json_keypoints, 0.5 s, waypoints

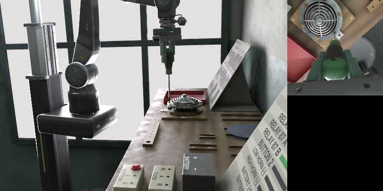R 503 -64 223, 1 0 -100, -47 -88 0, 31. Base. Camera 893 -1253 378, -38 90 -23, 93 38 -4
{"arm": {"points": [501.7, -63.1, 343.3, 514.6, -40.9, 223.3, 490.6, -86.4, 223.4]}, "base": [0.0, 0.0, 0.000]}

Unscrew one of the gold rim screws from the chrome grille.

{"arm": {"points": [502.8, -66.2, 340.1, 490.8, -49.1, 220.1, 514.7, -82.9, 220.0]}, "base": [0.0, -0.1, 0.000]}
